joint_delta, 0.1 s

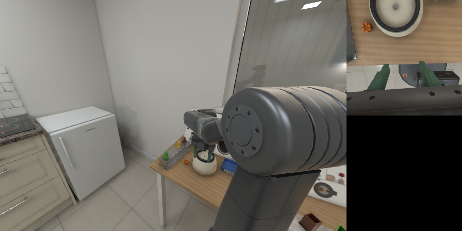R joints -43 11 92 0 77 39, 378 209 171, 0 0 -100, 8 -100 0, 60. Torso joints 255. Base. Camera -94 55 595, 76 54 -37, 58 -81 0

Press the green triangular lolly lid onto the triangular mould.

R444538457504500546500
